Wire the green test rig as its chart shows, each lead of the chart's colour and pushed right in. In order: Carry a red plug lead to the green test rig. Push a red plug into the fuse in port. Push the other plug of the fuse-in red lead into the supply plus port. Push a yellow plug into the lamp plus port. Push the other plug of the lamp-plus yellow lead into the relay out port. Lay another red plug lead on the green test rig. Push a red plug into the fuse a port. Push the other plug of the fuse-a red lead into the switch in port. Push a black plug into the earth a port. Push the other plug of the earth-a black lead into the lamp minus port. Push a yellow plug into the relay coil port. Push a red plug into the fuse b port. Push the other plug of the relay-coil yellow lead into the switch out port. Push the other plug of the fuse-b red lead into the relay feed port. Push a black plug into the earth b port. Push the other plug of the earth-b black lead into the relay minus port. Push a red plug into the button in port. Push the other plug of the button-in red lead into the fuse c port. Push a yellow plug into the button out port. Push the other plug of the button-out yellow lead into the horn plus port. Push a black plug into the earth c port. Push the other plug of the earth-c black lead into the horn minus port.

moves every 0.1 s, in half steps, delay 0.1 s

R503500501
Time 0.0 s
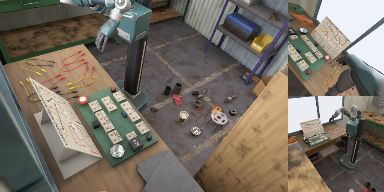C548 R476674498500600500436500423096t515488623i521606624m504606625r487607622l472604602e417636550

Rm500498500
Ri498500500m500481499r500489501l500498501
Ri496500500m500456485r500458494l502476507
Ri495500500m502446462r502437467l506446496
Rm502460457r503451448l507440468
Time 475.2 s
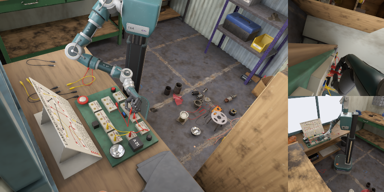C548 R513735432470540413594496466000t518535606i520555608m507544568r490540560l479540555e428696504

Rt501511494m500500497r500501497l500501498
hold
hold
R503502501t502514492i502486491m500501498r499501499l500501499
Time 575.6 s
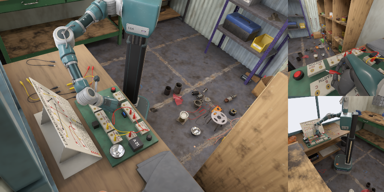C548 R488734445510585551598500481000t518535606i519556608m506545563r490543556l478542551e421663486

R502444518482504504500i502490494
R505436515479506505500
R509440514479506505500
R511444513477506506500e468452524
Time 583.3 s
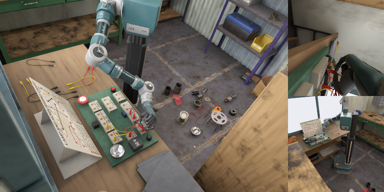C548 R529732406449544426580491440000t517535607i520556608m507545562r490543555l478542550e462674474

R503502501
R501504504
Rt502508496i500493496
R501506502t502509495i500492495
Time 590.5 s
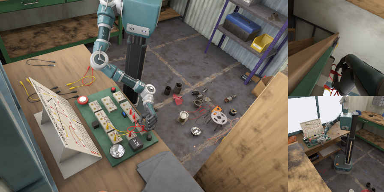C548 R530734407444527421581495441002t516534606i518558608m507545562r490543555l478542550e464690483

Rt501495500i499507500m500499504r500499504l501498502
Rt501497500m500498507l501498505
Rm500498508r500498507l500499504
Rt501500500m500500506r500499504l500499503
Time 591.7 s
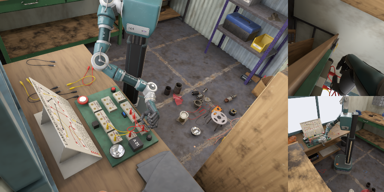C548 R534734413444526421581494441009t517530606i518565607m507544574r490541565l479539560e466695487

R504510505e503520516
R499506498
R497506497
hold
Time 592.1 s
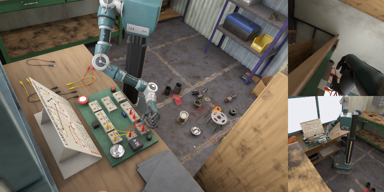C548 R534736413444527421581495441009t517530606i518565607m507544574r490541565l479539560e466698489

hold
hold
R500498500e500506506
R496498495
R495500491e498510511
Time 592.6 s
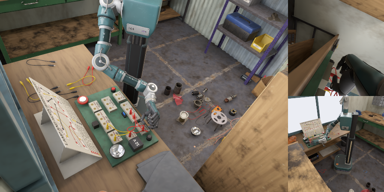C548 R534736412444526421581495441009t517530606i518565607m507544574r490541565l479539560e466698490

R495498491
R496500493e499508509
R495498491
R493498492
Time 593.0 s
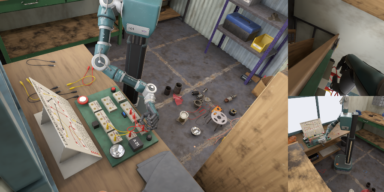C548 R532736410444526421581495441009t517530606i518565607m507544574r490541565l479539560e466700491

R493496492
R493498492
R495498491
R496498493
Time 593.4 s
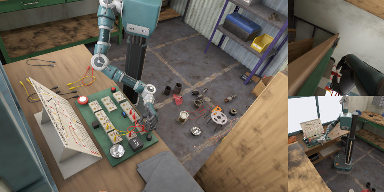C548 R531736408444526421581495441009t517530606i518565607m507544574r490541565l479539560e465700491

R496498493
hold
R497498499
hold
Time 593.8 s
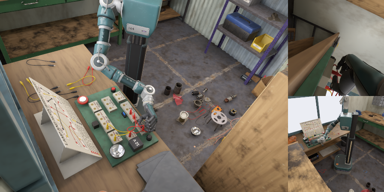C548 R530735407444526421581495441009t517530606i518565607m507544574r490541565l479539560e464699491

hold
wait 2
R504498505t499494500i499506500
R504494507t499490500i499511500
Rt499490501i499509500
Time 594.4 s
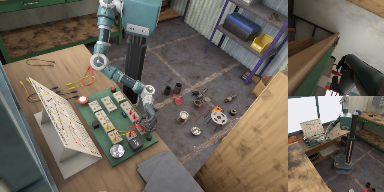C548 R530735407444526421581495441014t517526606i517568607m507544574r490541565l479539560e464699491

Rt499494500
Rt500498500
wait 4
R500498500t500506500i500495500
R499498498t501511500i501489501
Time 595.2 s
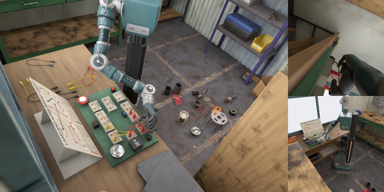C548 R530735407444526421581495441025t516519607i516575607m507544574r490541565l479539560e464699491

R499498496t500502499i500498499m500500499
R499498496t500497500i500499500m499500500
Rt500499500i500497500
Rt500502500
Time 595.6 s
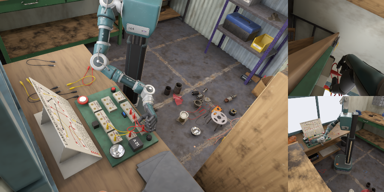C548 R530734406444526421581495441018t517523606i517569607m506544574r490541565l479539560e464699490

Rt501504500
Rt500505500
hold
Rt500501500
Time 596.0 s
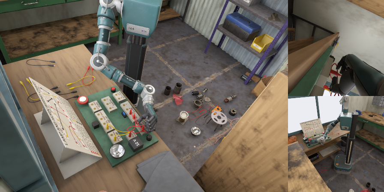C548 R530734406444526421581495441012t517528607i517565608m506543574r490541565l479539560e464699490

Rt500502499i501494498m501500499r500500499l500501498
Rt501502500i501495500m501500500r500499501l500501500
Rt501504500i501495500
Ri500496501m500500501r500500501l500500501
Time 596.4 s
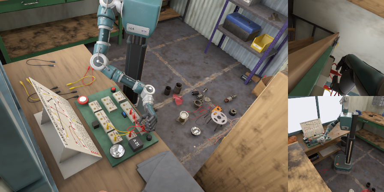C548 R530734406444526421581495441007t517530606i518561607m506543573r490540565l479539559e464699490

Rt500503500i500495500
Rt499500500i501495500
Rt500497500
Rt501504498i501496497m500500499r500500499l500500499
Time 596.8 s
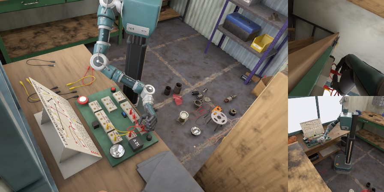C548 R530734406444526421581494441002t518532607i518557608m507543574r490540566l479539560e464699490

Rt501510495i501493495m500500497r500500497l500500497
Rt501514493i501491493
Rt501512494i502491494m500500497r500500497l501500497
R501498502t501512495i502489495m500500497r500500497l501501498
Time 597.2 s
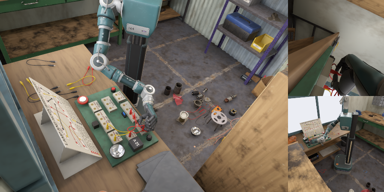C548 R530734406444526421581495441000t518534605i519555607m507543572r490540564l479540557e464699490

Rm500500497r500500497l501501498
Ri500488493m500500497r500500497l500500498
Rt501512494i499487492m500500497r500500497l500500498
hold
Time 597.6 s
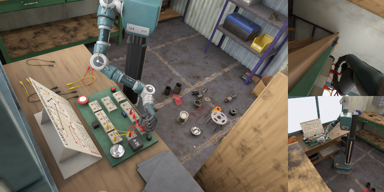C548 R530734406444526421581494441000t518535606i521555608m507543568r490540560l479540554e464699490

Rm500500497r500501498l500501498
hold
hold
R501500504t501510495i501490494
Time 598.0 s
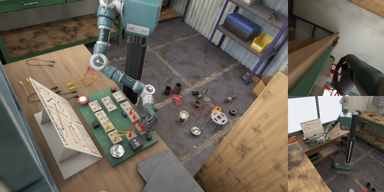C548 R530734406444526421581494441000t518535606i520555608m507544564r491541558l479541552e464699490

Rt500500499i500502498m500500504r500499502l501499502
R501500504t498488501i498515500m500500508r500499506l501498506
Rt498486500i497519500m500500509l500499504
Rt499486501i497517500
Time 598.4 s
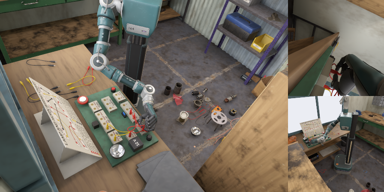C548 R530734406444526421581494441004t517532606i519560607m507543568r491540560l479540554e464699490

Rt500493500i499507500r500500502l500500502
Rr500500502l500500502
hold
Rr499500502l500500502
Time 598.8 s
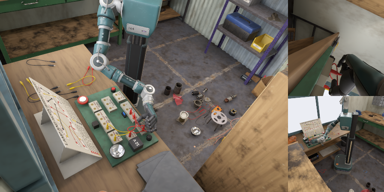C548 R530734407444526421581495441026t516519606i516575608m507543574r491540565l479540558e464699491

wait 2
R503496501
R503494501
R503488503
R501484504
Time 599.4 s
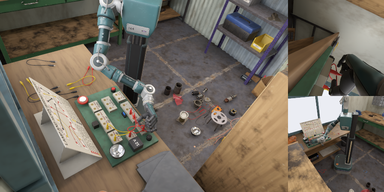C548 R530734407444527421581494441026t516519606i516575608m507543574r490540566l479539560e464699490

R502482506502498499500
R504480507504494499500
R506480511508490499500
R507480514511488501500
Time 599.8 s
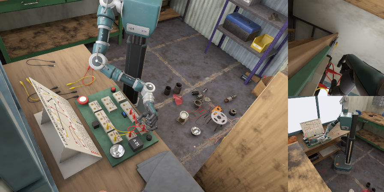C548 R530731407446528421582495442026t516519606i516575608m507543574r490540566l479539560e462698490

R508482516513486500500
R510482518512484498500
R505482515512484498500
R502480512513484495500
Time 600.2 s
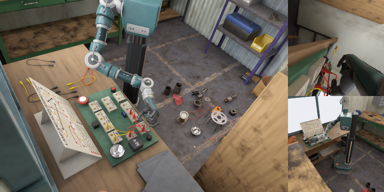C548 R532727410454535418587499451026t516519606i516575608m507543574r490540566l479539560e457696489

R497480510515484495500
R496480508515484495500
R494478506515484495500
R492478507517484494500
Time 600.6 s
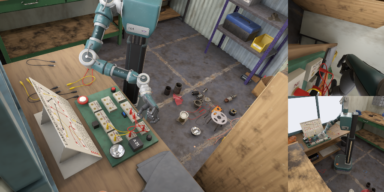C548 R532723412466546418593501462026t516519606i516575608m507543574r490540566l479539560e448690487

R492478507517484494500e459460486
R492480507515484495500
R492486507511488496500
R496490506507492496500
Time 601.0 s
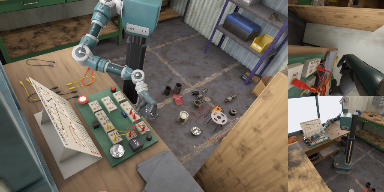C548 R531720413476555420596501472026t516518606i516575608m507543574r490540566l479539560e442684485

R499494503
hold
hold
hold
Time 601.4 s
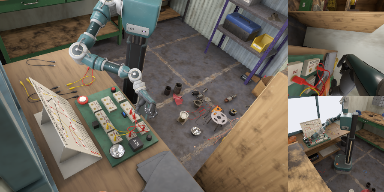C548 R530718414480557421597499475026t516518606i516575608m507543574r490540566l479539560e439682485

hold
R504506505t501505500i501494500
R506512506t501511500i501489500
R507522508501500502500t500503500i500497499r500500499l500500499
R509528508t500497500i500499500l500499500
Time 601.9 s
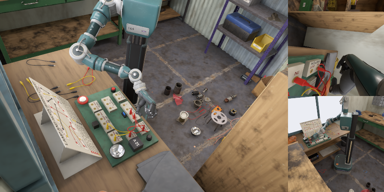C548 R530720414480557421597500475015t517525607i517568608m507543574r490540566l479539560e439683485

R508532506t500501500i500497500
R510534503t500502500
R508534504t500504500
R508534504t500504500
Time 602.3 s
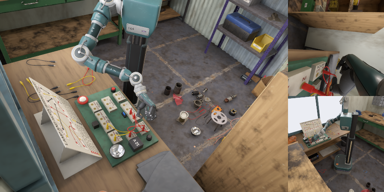C548 R532728415479558421597500475013t517526607i517565608m507543574r490540566l479539560e442688487

R507534502t501504500
R506534500t500501499i500496499l500501499e512512504
R504534499t501505497i502492497m500500497r500501498l501501498
R501532497t500500499i500499500m499500500r500501500l501500500
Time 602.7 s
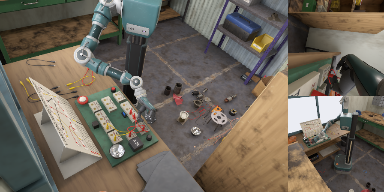C548 R533734415479558421597500475009t517529606i518563607m507543574r490540565l478539559e444690488

R501526497t500500501i499503501r500500501l500500501
R501516497m500500502
R502508499
Ri500501500
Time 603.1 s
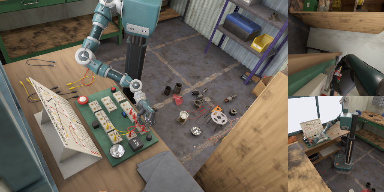C548 R533739414479558421597500475009t517530606i518564608m506543574r490540566l478539560e445692490

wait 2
R502500499
R501500496
R499500492
R499498490
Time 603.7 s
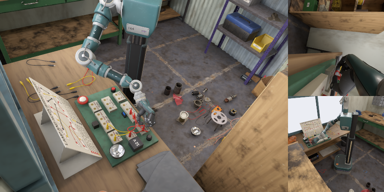C548 R532739413479558421597500475009t517530607i518564608m506543574r490540566l478539560e445692489

R501498489
R501498489
R499500490
R499500492
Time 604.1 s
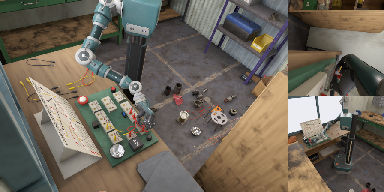C548 R532739411479558421597500475009t517530607i518564608m506543574r490540566l478539560e446692489

R499500492
R501500489
R499500490
R497500491
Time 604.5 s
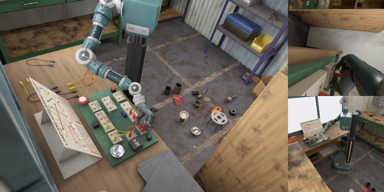C548 R531739409479558421597500475009t517530607i518564608m506543574r490540566l478539560e446691488

R497500491
R496498489
R499498492
R498498494
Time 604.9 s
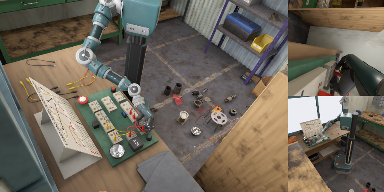C548 R531739407480558421597500475009t517530607i518564608m506543574r490540566l478539560e446691487

R501500502
hold
hold
Rm499501502
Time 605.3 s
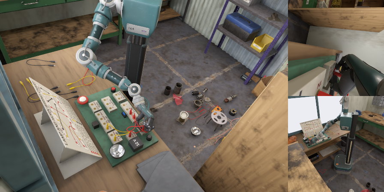C548 R531739407480557421597500475009t517530607i518564608m506543573r490540566l478539560e446691487

hold
hold
hold
R501500504t500495500i499505500
R502498506t499490500i498510500
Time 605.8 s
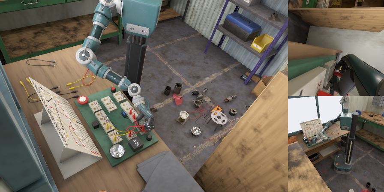C548 R531739407480557421597500475009t517530607i518564608m506544574r490540566l478539560e446691487

R504496505t499490500i499510500m500500501
R504494505
Rm501499500
Rm501499499
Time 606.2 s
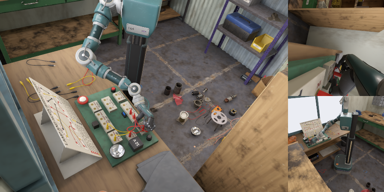C548 R531738407479558421597500475025t516519607i517575608m506544575r490540566l478539560e446691488

Rm500500499
hold
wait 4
R503498508500502500500t500502500i500497500
R502498512500504500500t500505500i500495500
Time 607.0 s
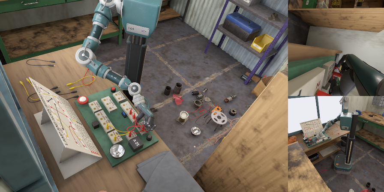C548 R531738408479558421597500475026t516519607i517575608m506544574r490540566l478539560e446690488

R503498520500506500500i500495500
R505496526500510500500i500496500
R508494525498512501500
R513494519498514501500
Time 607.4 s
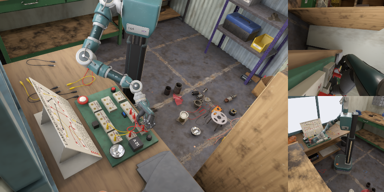C548 R531738412475558422595500470018t516524607i517570608m506544574r490540566l478539560e446693489

R518494511500520500500t500499499i500498499
R523496507500526500500t501503499i501495498m500500498r500500498l501500498
R528496497500530500500t500501500i500499500m501500500r501500500l501500500
R531498492501530502500t500502500i500497500m500500499r500500499l500500499
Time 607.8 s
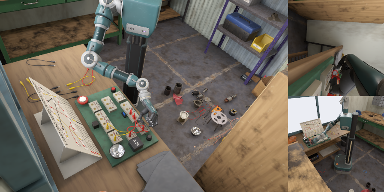C548 R535737414462558428588500453014t517525606i518566607m506544573r490540565l479539559e456698491

R528498488499530503500t500500501i499502501m500500501r500500501l500500501
R523498488498528501500e567498492
R518498490500528500500e561486486
R515496489500528500500i500501500e559478480
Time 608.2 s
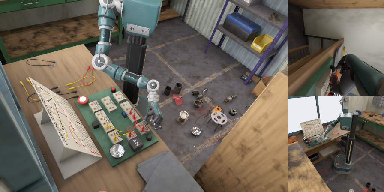C548 R539736411448557437577500436015t517526607i517568608m506544574r490540566l479539560e470697489

R511498490500528500500
R509496489498526501500
R506498494500518500500
R502498495500512500500
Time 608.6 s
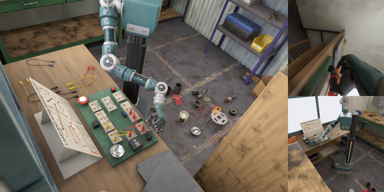C548 R541736409438557447565500424015t517526607i517568608m506544574r490540566l479539560e479696487

R499498498500506500500
hold
hold
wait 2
R500500500499504498500t500502500
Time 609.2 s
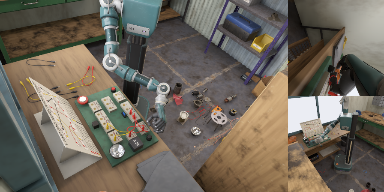C548 R541736409436557449562500422015t517526607i517568608m506544574r490540566l479539560e482695488

R501500497502508495500t501504499i501496499m500500499r500500499l500500499
R503498497504512492500t500502500i500498500m500500501r500500501l500499500e514484491
R502498495504516488500t500502499i500498499m500499500r500501500l501500500e516476484
R502496493506520485500t501506498i501494498m500500498r500501498l500500498
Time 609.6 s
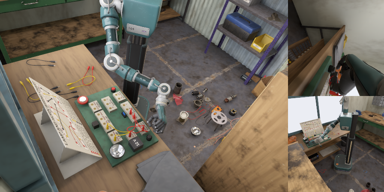C548 R541736408435560453558500419011t517528606i518566607m506544574r490540566l479539559e484694487

R500498494507522485500t500499500i500499500m500501500r500500499l500501500e522480490
R501498496507522483500t500503499i500496499m500500499r500500499l500500499e521474487
R500498494507522483500t500498501i500502501m500500502r500499501l500500501e518470485
R498496494507522485500i500501501m500500501r500500501e519472487
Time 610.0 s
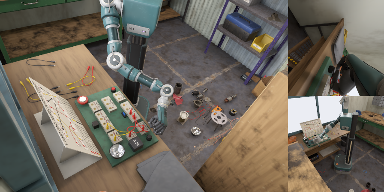C548 R541736407437570467544497410007t517531605i518563606m506543573r490541565l479539559e489688484

R496496495507522485500
R496496495505522484500e514480491
R496498495507522483500
R494498494507522485500e516478490
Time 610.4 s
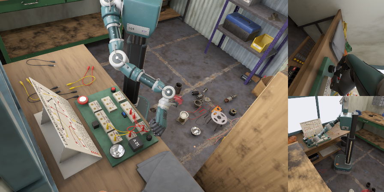C548 R541736406440577479531498405009t518530606i518564608m506544574r490540566l478539559e491685482

R492500494507522485500
R491498492504520486500e509478490
R490500495502520487500
R484502497502518489500e497488492
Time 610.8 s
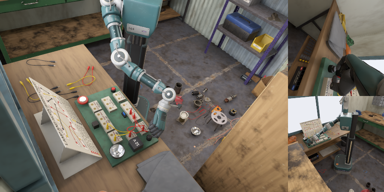C548 R540737405447584491516500401009t518530606i518564608m506544574r490540566l478539559e494681481

R481506500502516489500
R477506501499514492500e483496493
R479506505500512494500
R480504505501506496500
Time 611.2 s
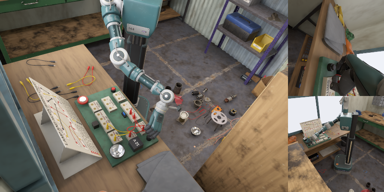C548 R536738404453588498504500400009t518530606i518564608m506544574r490540566l478539559e492679479

R484504501
R488502502
R494502502
hold
